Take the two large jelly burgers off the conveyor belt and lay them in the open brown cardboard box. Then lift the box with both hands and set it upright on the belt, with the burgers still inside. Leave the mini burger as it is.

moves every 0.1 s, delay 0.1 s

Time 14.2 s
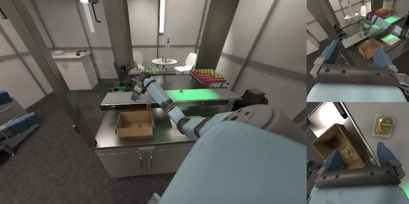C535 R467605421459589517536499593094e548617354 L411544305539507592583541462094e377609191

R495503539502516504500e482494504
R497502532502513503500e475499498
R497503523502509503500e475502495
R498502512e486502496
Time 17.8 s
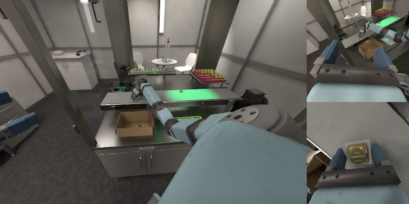C535 R460622445457585530557500582070e530617351 L411544305539507592583541462094e377609191

hold
R500500500500500500497
hold
R500500500500500500497
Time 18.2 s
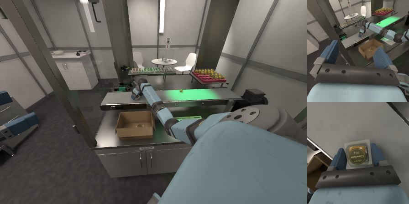C535 R460622445457585530557500582063e530617351 L411544305539507592583541462094e377609191

hold
R500498500500499500497
R500487499500498500500
R499475496500496499500
R497469482500491499500
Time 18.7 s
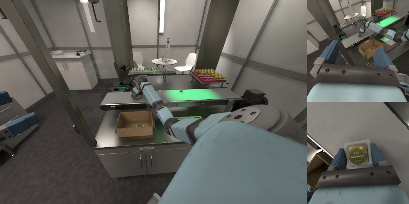C535 R460617444457586528554500584063e529616352 L411544305539507592583541462094e377609191

R495472467499487498500
R493486455499485497500e508510493
R492500449499484497500
R492508447499484497500
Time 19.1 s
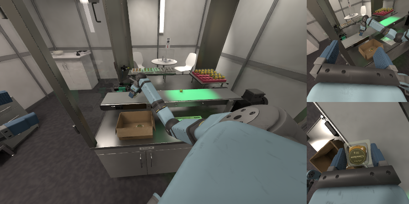C535 R458609429455587520538499593063e531618351 L411544305539507592583541462094e377608191

R492509446498484497500
R492509446498484497500
R492510447499484497500e508514483
R492512448499483497500e509513484
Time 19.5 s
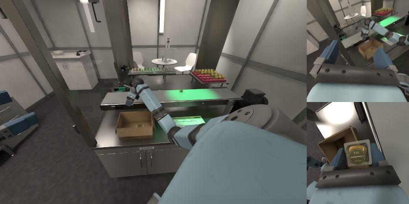C535 R455613405456589508515498599063e534625343 L411543305539507592583541462094e377608191

R493515451498484498500e508513484
R496518465498488498500
R498520480499491498500
R499513491
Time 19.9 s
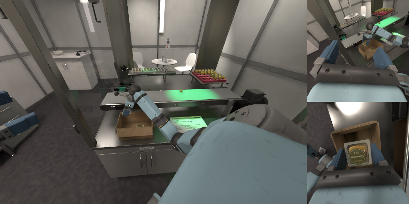C535 R452619388458591498495499600063e538631337 L411544305539507592583541462094e377609191

hold
hold
hold
R499500500
Re512494511
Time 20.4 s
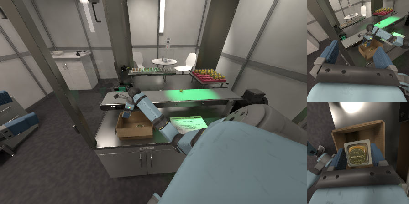C535 R452622386459591497492500600063e539632335 L411544305539507592583541462094e377609191

Re525488522
Re529483526
Re528481525
Re526479525
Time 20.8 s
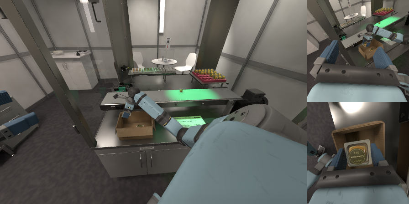C535 R452622386459591497492500600063e546627343 L411544305539507592583541462094e377609191

Re525477525
Re524475524
Re521475522
hold
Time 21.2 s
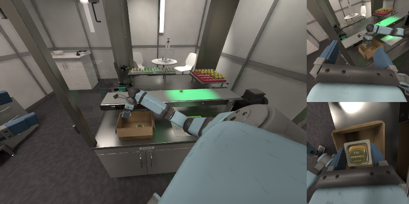C535 R452622386459591497492500600063e557617353 L411544305539507592583541462094e377609191

hold
hold
R502512500
R503524500e508504495
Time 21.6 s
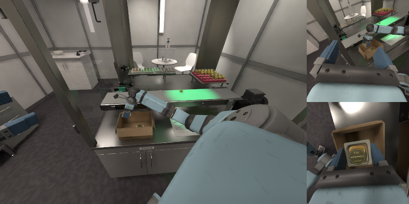C535 R452622386459591497492500600063e560614356 L411544305539507592583541462094e377609191

R504535500
R504543500
R503547500
R502547500
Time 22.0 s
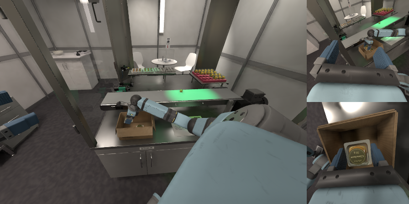C535 R454639386459591496492500600063e563617353 L411544305539507592583541462094e377609191

R502543500
R501539500
R500531500e500505494
R500522500
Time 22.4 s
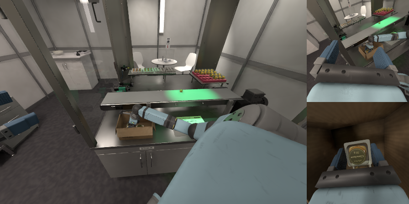C535 R454657386459591496492500600063e564623347 L411544305539507592583541462094e377609191

R500512500
R500506500500500500517
hold
hold
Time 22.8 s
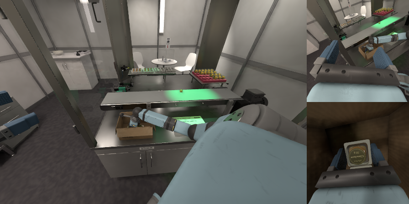C535 R454662387459591496492500600072e564624346 L411544305539507592583541462094e377609191

hold
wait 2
R500486500 L502506503500499502500
R500470500 L505513506500499505500
R500457500 L508520509501499507500
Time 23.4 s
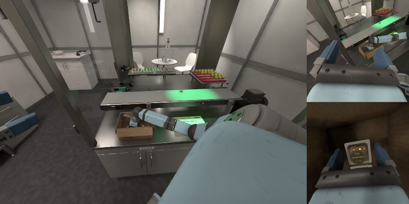C535 R454660386459591496492500600080e564623346 L411545306538507592583542462094e377609191

R500450500 L510525511501498508500
R500446500e499485516 L511528513500497509500
R500450500500499500500e498485516 L510528513500497509500e506507500
R500469500 L506517508501499506500e493494495
